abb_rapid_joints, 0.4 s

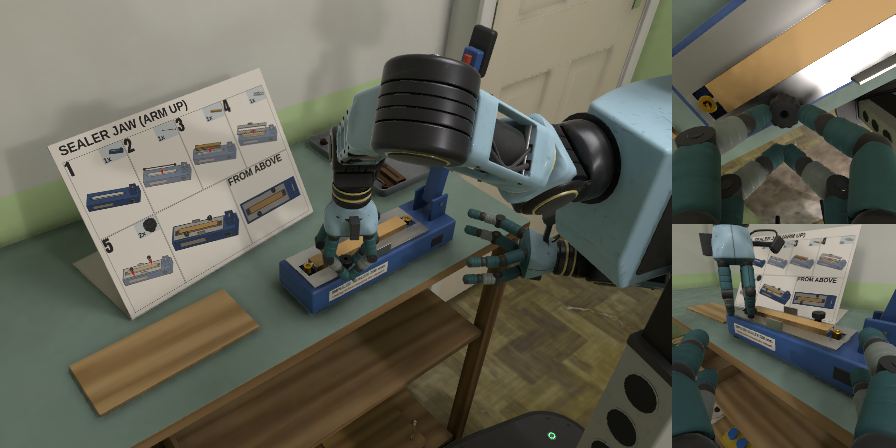R joints -28 11 -67 118 -66 -10 135, 205 196 93, 56 83 -2, 83 -56 1, 112, tips 19 -66 131, 19 66 131, -19 66 131, -19 -66 131. L joints 28 131 -55 140 -79 52 -88, 244 413 83, -1 0 -100, -28 -96 0, 18, tips 20 17 130, 19 -16 131, -19 -5 131, -19 5 130. Torso joints 650. Base. Camera -430 750 757, 71 -33 -62, -39 -92 4
T_ROB_R: MoveAbsJ [-27.7,11.5,-66.5,118.2,-66.4,-9.6,134.8], vmax, fine, tool0;
T_ROB_R: g_MoveTo 111.7;
T_ROB_R: Set_thumb [18.6,-65.9,131.1];
T_ROB_R: Set_index [18.6,65.7,131.2];
T_ROB_R: Set_middle [-18.6,65.7,131.2];
T_ROB_R: Set_ring [-18.6,-65.8,131.2];
T_ROB_L: MoveAbsJ [28.2,130.9,-55.0,140.5,-78.5,52.5,-88.3], vmax, fine, tool0;
T_ROB_L: g_MoveTo 17.6;
T_ROB_L: Set_thumb [19.6,17.4,129.8];
T_ROB_L: Set_index [18.6,-16.4,130.6];
T_ROB_L: Set_middle [-18.6,-4.6,130.7];
T_ROB_L: Set_ring [-18.6,4.6,130.5];
Set_torso [649.9];
Set_base [0.0,0.0,0.0];

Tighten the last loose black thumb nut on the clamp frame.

T_ROB_R: MoveAbsJ [-27.8,11.5,-66.5,118.2,-66.5,-9.6,134.8], vmax, fine, tool0;
T_ROB_R: Set_thumb [18.6,-65.8,131.2];
T_ROB_R: Set_ring [-18.6,-65.7,131.2];
T_ROB_L: MoveAbsJ [29.0,131.2,-55.5,140.4,-78.4,52.5,-93.6], vmax, fine, tool0;
T_ROB_L: g_MoveTo 2.3;
T_ROB_L: Set_thumb [18.3,-7.6,117.0];
T_ROB_L: Set_index [20.6,23.6,103.5];
T_ROB_L: Set_middle [-18.6,33.0,99.5];
T_ROB_L: Set_ring [-18.6,-33.2,99.5];
Set_base [-0.1,0.0,0.0];
